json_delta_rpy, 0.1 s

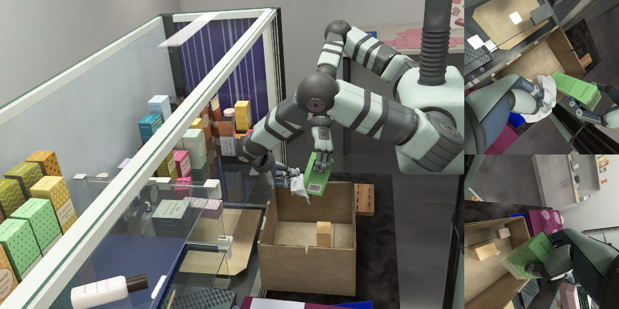R 347 -36 367, 27 1 -96, -32 94 -8, 38, tips 15 13 105, 17 64 105, 3 64 105, -10 63 102. L 415 46 383, -87 -38 -31, -42 22 88, 0, tips 8 -39 103, 18 -40 105, 3 -46 109, -10 -38 102. Base. Camera 269 1230 1093, 24 -85 -46, -97 -21 -11

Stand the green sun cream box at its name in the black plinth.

{"right": {"position": {"x": 9.9, "y": -17.9, "z": 5.0}, "rotation": {"roll": -0.5, "pitch": 0.7, "yaw": -6.9}, "grip": 0.29}, "left": {"position": {"x": 2.1, "y": 17.2, "z": -3.3}, "rotation": {"roll": 1.6, "pitch": 1.6, "yaw": 3.8}}}
